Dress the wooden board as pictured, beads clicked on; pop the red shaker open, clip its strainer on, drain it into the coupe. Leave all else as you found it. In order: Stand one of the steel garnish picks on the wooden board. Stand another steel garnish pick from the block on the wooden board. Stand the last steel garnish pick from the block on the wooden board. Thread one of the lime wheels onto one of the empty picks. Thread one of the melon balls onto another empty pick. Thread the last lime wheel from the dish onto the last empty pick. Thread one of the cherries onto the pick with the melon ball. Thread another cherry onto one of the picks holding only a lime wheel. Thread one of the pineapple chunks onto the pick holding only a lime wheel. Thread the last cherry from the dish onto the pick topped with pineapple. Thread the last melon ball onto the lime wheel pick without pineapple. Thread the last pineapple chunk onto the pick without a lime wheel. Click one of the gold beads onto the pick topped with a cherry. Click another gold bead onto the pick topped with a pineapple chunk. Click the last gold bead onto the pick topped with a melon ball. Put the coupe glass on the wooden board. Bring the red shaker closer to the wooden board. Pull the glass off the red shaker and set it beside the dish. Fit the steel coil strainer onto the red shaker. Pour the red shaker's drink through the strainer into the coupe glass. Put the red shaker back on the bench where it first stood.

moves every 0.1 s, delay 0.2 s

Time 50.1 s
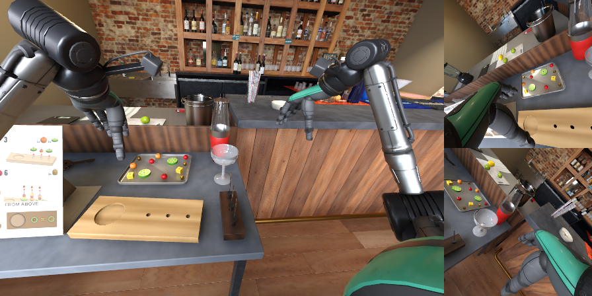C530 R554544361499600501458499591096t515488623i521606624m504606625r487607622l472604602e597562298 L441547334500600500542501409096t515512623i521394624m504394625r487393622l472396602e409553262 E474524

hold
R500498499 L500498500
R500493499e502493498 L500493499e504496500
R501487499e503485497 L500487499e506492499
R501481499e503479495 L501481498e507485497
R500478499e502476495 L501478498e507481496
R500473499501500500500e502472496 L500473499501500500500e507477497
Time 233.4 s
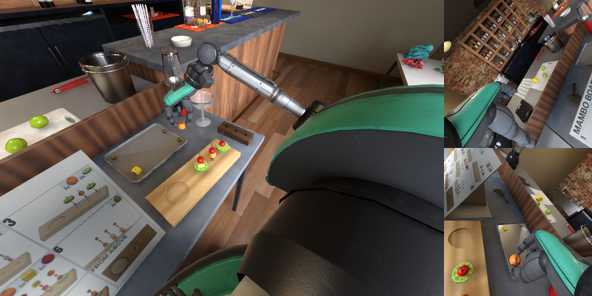C547 R469583353501600494401500483011t515527624i515563625m506545565r490542557l479541552e564562329 L367513215468593519541531414096t515512623i521394624m504394625r487393622l472396602e429522126 E457546

R550499506500481499500
R543501505500483500500t502507498i501494498r500500501
R532503504499487500500
R521507502499490499500
R512511502499494499500
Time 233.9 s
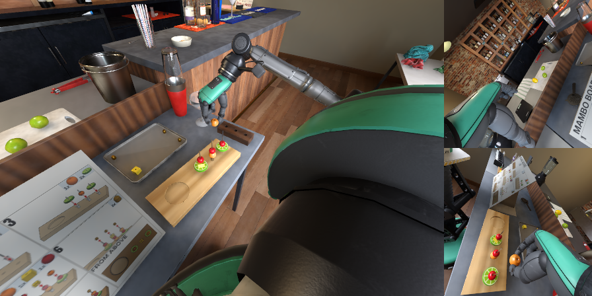C547 R496582356503600496413500451011t515527624i515563625m506545565r490542558l479541552e579552325 L368513215468593519541531414096t515512623i521394624m504394625r487393622l472396602e429522126 E457546

R505510501499497499500
R502505500
hold
hold
R500500500
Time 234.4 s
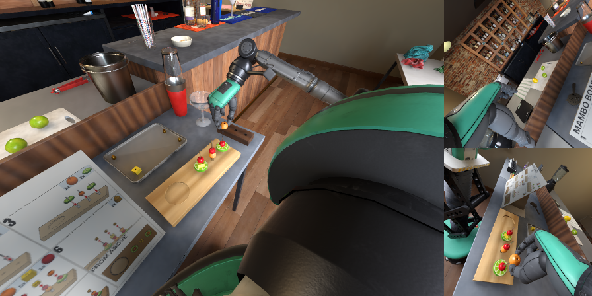C547 R502586356504600495418500443011t516528624i515563625m506545565r490542558l479541552e581551324 L368513215468593519541531414096t515512623i521394624m504394625r487393622l472396602e429522126 E457546

R499502500
R498506501
R498509502
R499508501
R500506500
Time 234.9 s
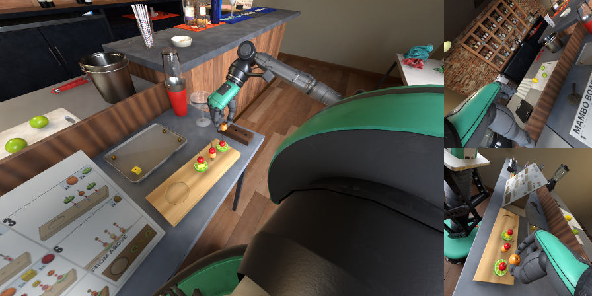C547 R501588356504600494418500443011t516528624i515563625m506545565r490542558l479541552e580552324 L368513215468593519541531414096t515512623i521394624m504394625r487393622l472396602e429522126 E457546

R500505500e502498499
R500504500
hold
hold
R500500500
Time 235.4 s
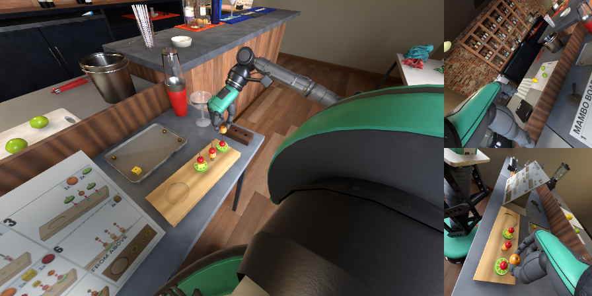C547 R501591357504600495418500443011t516528624i515563625m506545565r490542558l479541552e580553324 L367513215468593519541531414096t515512623i521394624m504394625r487393622l472396602e429522126 E457546

hold
R500504500
R500512500
R500519500
R500523500
R501522500
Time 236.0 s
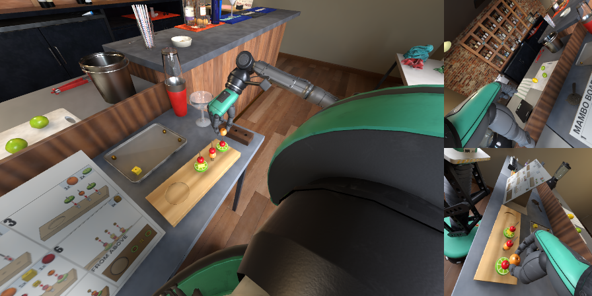C547 R501595357505600494418501443011t516528624i515563625m506545565r490542558l479541552e580553323 L367513215468593519541531414096t515512623i521394624m504394625r487393622l472396602e429522126 E457546

R500518500
R500511500
R500504500501500500500
Rt500507499i501494499
R500501500
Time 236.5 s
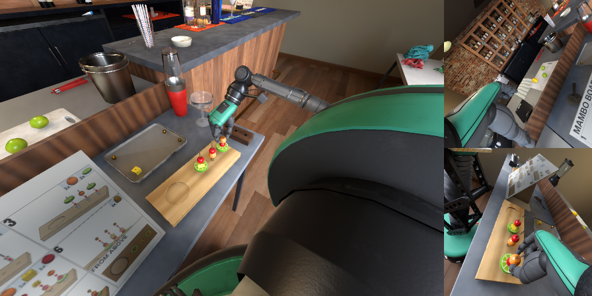C547 R501603357504600495418501443011t516528624i515563625m506545565r490542558l479541552e580557322 L367513215468593519541531414096t515512623i521394624m504394625r487393622l472396602e429522126 E457546

hold
Rt500503499i500496499
Rt500499500i500499500
Rt500499500i500501500
Rt500498500i500502500
Rt500498500i500502500
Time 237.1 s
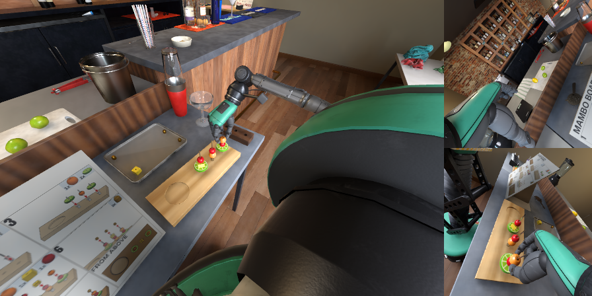C547 R501603357504600495418501443012t515527624i515564626m506544565r490542558l479541552e580557322 L367513215468593519541531414096t515512623i521394624m504394625r487393622l472396602e429522126 E457546

Rt500498500i500502500
Rt500499500i500503500m500500502r500500502l500499502
Rm500501504r500499504l500498503
Rm500501504r500499504l500499505
Rm500499506r500499504
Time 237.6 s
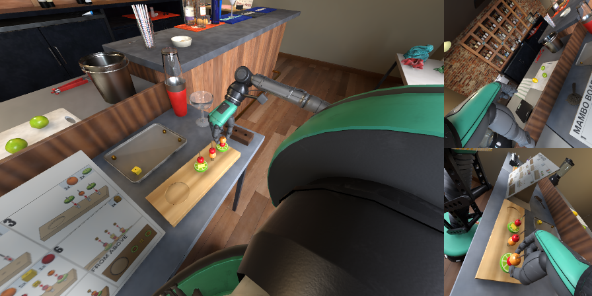C547 R501604357504600495418501443016t515525624i516567626m506544565r490542559l479540553e580557322 L367513215468593519541531414096t515512623i521394624m504394625r487393622l472396602e429522126 E457546

R500494500m500498504r500499503l500500503
R500485500m500499504r500499503
R500474500l500500502
R500463500m500500502
R497459499499499500500
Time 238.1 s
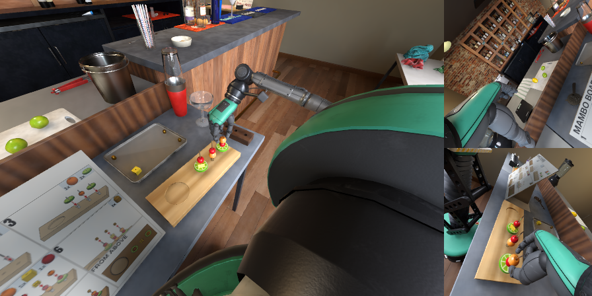C547 R501600357504600495418501443017t515525624i516569626m506543573r490540565l479539559e580555323 L367513215468593519541531414096t515512623i521394624m504394625r487393622l472396602e429522126 E457546

R492464497499497500500m500500501
R484475495500495500500
R475486492500494500500
R465497489500492500500
R457505486500490500500
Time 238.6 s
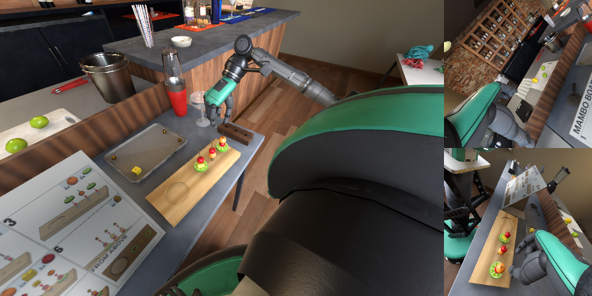C547 R498583356504600495420501439017t515525624i516569626m506543574r490540566l478539560e576554326 L367513215468593519541531414096t515512623i521394624m504394625r487393622l472396602e429522126 E457546

R452509485500490500500
R450511484500490500500
R451511484500489500500
R451511484500489500500
R451511484500489501500
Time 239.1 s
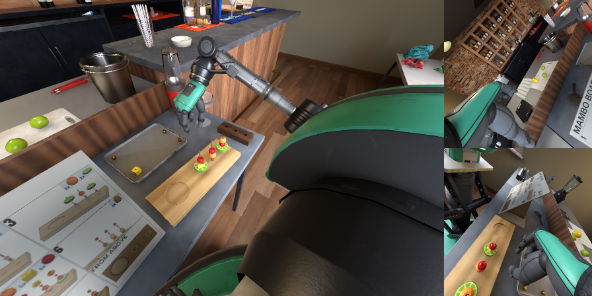C547 R472586348506600496434501425017t515525624i516569626m506543574r490540566l478539560e549565332 L368513215468593519541531414096t515512623i521394624m504394625r487393622l472396602e429522126 E457546

R451511484500489501500
R452511484500489501500
R452511484500489501500
R452513485500490501500
R453515485500490501500
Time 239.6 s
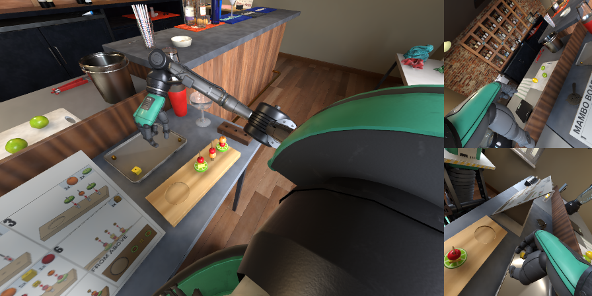C547 R449591340507600497449501414017t515525624i516569626m506543574r490540566l478539560e527566332 L368513215468593519541531414096t515512623i521394624m504394625r487393622l472396602e429522126 E457546

R459519487501491501500
R469524490501493501500
R481525494500495501500
R490522497500497501500
R497515499
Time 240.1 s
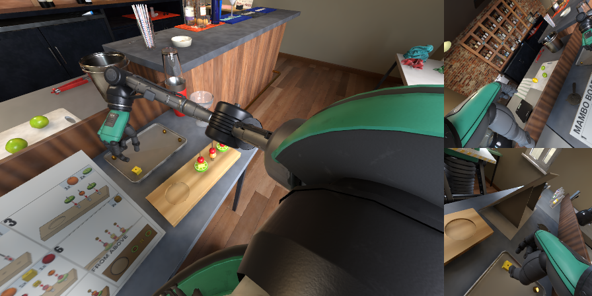C547 R426600333507600498465501406017t515525624i516569626m506543574r490540566l478539560e503562325 L368513215468593519541531414096t515512623i521394624m504394625r487393622l472396602e429522126 E457546

R500507500
hold
R500500500
hold
R500505501500502500500
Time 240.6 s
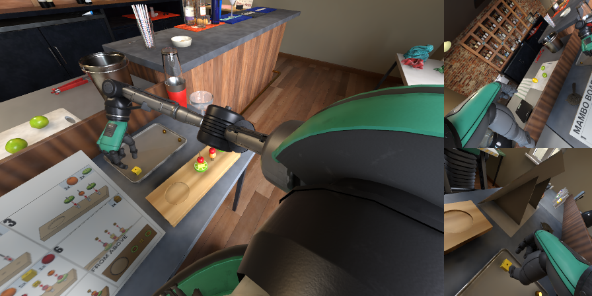C547 R423607332507600499467501405017t515525624i516569626m506543574r490540566l478539560e499562323 L367513215468593519541531414096t515512623i521394624m504394625r487393622l472396602e429522126 E457546

R500513503500505500500
R500521503500506500500
R500526503500504500500
R500526501500502500500
R500520500
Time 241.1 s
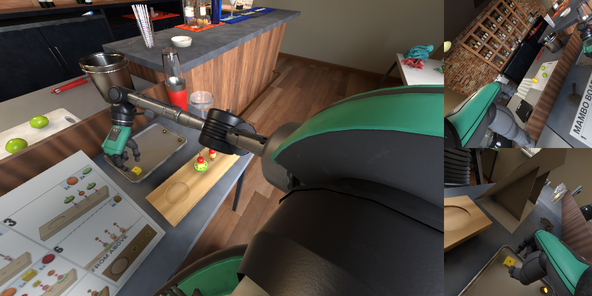C547 R423613333507600498462501408017t515525624i516569626m506543574r490540566l478539560e500564322 L367513215468593519541531414096t515512623i521394624m504394625r487393622l472396602e429522126 E457546

R500512500
hold
hold
hold
Rt500505500i500494500
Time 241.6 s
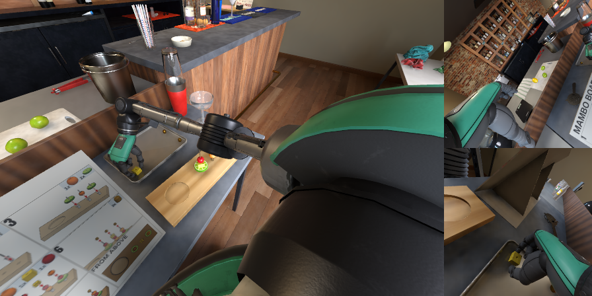C547 R423621334507600498461501408017t515525624i516569626m506543574r490540566l478539560e499566320 L367513215468593519541531414096t515512623i521394624m504394625r487393622l472396602e429522126 E457546

hold
Ri500494500
Rt499504500i500494500
Rt500501500i500497499
Rt500505499i500493498m500500498r500500499l501500499
Rt501507498i501493497m500500497r500500497l501500497
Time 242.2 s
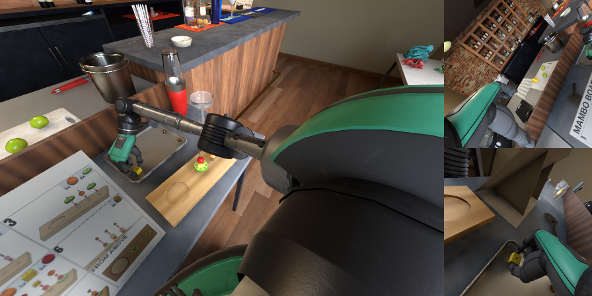C547 R423621334507600498461501408010t515529625i515563626m506543574r490540566l478539560e499566320 L367513215468593519541531414096t515512623i521394624m504394625r487393622l472396602e429522126 E457546

Rt501509498i501492498m500500497
Rm500500497r500500497l500500497
Rm500500497r500500497l500500498
Rm500500497l500500498
Rm500500497r500500497l500501498
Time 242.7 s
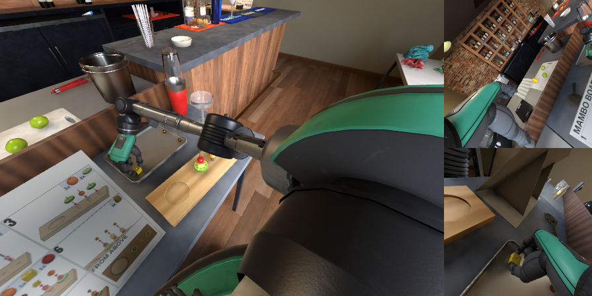C547 R423621334507600498461501408009t515529624i515562626m506544570r491540562l479539556e499566320 L367513215468593519541531414096t515512623i521394624m504394625r487393622l472396602e429522126 E457546

hold
R500495500m500500497r499501498l500501498
R500487500
R501478500500501500500
R502472500t501507498i501493498m500501499r500502499e508494509
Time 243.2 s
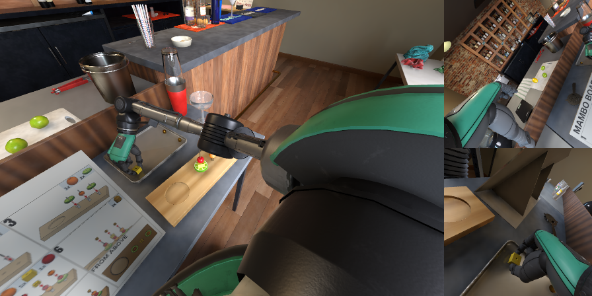C547 R423618334507600498461501408009t515529625i515562626m506544566r490541559l478541553e500566321 L367513215468593519541531414096t515512623i521394624m504394625r487393622l472396602e429522126 E457546

R508469502500503500500
R517467504500506500500
R528469505500508500500
R539473507500511499500
R546477509499512499500
